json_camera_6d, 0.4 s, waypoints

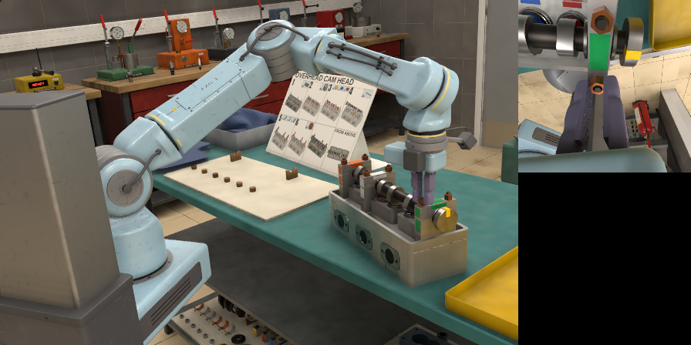R 294 42 948, 9 95 31, 61 19 -77, 12. Base. Camera 535, -9 -94 -32
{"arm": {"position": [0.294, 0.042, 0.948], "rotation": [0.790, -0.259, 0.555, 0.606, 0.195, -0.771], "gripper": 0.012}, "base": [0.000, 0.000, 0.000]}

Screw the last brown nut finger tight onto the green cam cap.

{"arm": {"position": [0.292, 0.042, 0.946], "rotation": [0.976, -0.146, 0.165, 0.201, 0.290, -0.936], "gripper": 0.000}, "base": [0.000, 0.000, 0.000]}
